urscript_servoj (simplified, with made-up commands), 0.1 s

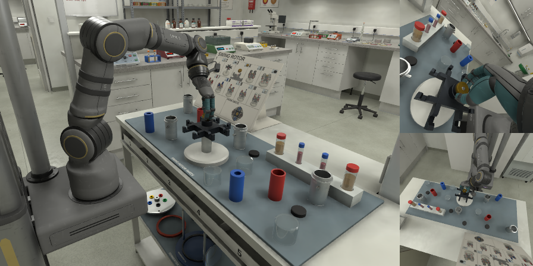R joints 46 12 59 99 -40 97 126, 409 -59 158, 0 1 -100, -32 -95 -1, 25, tips 14 22 104, 18 60 105, 3 59 105. Torso joints 501. Base. Camera -64 -711 462, 51 75 -42, 83 -56 1
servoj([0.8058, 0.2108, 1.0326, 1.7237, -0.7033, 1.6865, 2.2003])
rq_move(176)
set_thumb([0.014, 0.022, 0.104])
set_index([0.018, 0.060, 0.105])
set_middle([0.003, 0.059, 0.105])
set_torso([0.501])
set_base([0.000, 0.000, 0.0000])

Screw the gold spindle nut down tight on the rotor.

servoj([0.8538, 0.1367, 1.0553, 1.7840, -0.7035, 1.5895, 2.0623])
rq_move(182)
